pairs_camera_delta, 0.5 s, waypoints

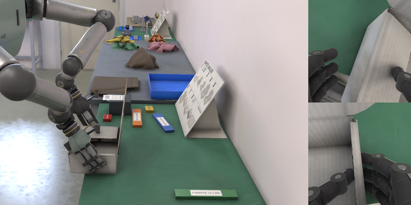R -204 224 1439, 56 80 21, 0 25 -97, 3, tips 0 -14 141, 23 7 146, 0 7 145, -23 6 145. L -252 108 1673, 49 84 23, 32 8 -95, 79, tips 0 57 145, 23 -40 147, 0 -40 147, -23 -40 147. Base. Camera 758, 4 -94 -35

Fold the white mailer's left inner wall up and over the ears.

R: position x=-2 y=+6 z=+1 rotation rx=+0.0 ry=-0.4 rz=+0.5 grip=-3 thumb thumb_x=+0 thumb_y=+14 thumb_z=-6 index index_x=+0 index_y=-10 index_z=-4 middle middle_x=+0 middle_y=-10 middle_z=-4 ring ring_x=+0 ring_y=-10 ring_z=-4 | L: position x=+25 y=+2 z=-6 rotation rx=+6.6 ry=+16.2 rz=-0.8 grip=-45 thumb thumb_x=+0 thumb_y=-34 thumb_z=-3 index index_x=+0 index_y=+18 index_z=-2 middle middle_x=+0 middle_y=+18 middle_z=-2 ring ring_x=+0 ring_y=+18 ring_z=-2 | base forward=+0 left=+0 turn_left=+0.0
